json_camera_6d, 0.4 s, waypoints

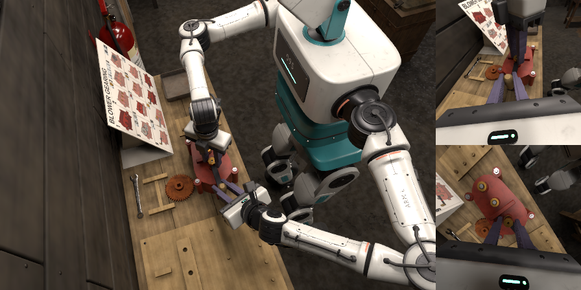R -19 50 1010, 7 52 85, 88 37 -30, 35. L 8 125 939, -46 -24 85, 80 -53 28, 23. Base. Camera 1824, -7 -53 -85
{"right": {"position": [-0.019, 0.050, 1.010], "rotation": [0.470, -0.768, 0.434, 0.880, 0.369, -0.300], "gripper": 0.035}, "left": {"position": [0.008, 0.125, 0.939], "rotation": [-0.383, -0.813, -0.437, 0.802, -0.528, 0.279], "gripper": 0.023}, "base": [0.000, 0.000, 0.000]}

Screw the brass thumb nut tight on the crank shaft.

{"right": {"position": [-0.019, 0.050, 1.010], "rotation": [-0.444, -0.746, 0.496, 0.893, -0.411, 0.182], "gripper": 0.035}, "left": {"position": [0.008, 0.125, 0.939], "rotation": [-0.383, -0.813, -0.440, 0.802, -0.528, 0.278], "gripper": 0.000}, "base": [0.000, 0.000, 0.000]}
